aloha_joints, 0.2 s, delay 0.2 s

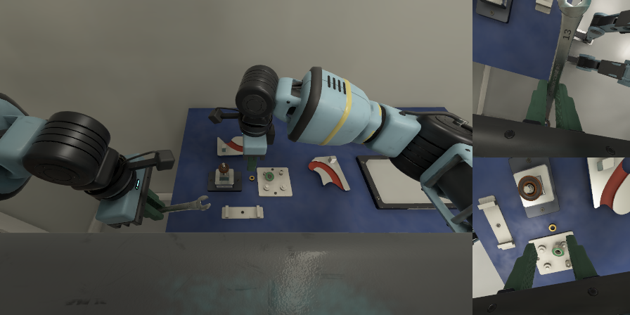R joints 83 18 -77 98 72 -99 -13, 432 -38 107, 1 0 -100, 100 -1 1, 40. L joints 104 55 -99 143 83 -73 3, 278 160 143, 1 -21 -98, -100 -7 0, 12. Torso joints 496. Base. Head 0 54. Camera 115 0 551, 59 0 -81, 0 -100 0
[1.813, 0.960, -1.726, 2.503, 1.455, -1.272, 0.046, 0.11, 1.453, 0.318, -1.344, 1.716, 1.257, -1.724, -0.228, 0.36, 0.496, 0.000, 0.000, 0.000, 0.000, 0.944]

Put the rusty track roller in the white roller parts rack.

[1.813, 0.961, -1.725, 2.503, 1.456, -1.272, 0.045, 0.00, 1.493, 0.236, -1.321, 1.679, 1.289, -1.770, -0.185, 0.36, 0.496, 0.000, 0.000, 0.000, 0.000, 0.943]
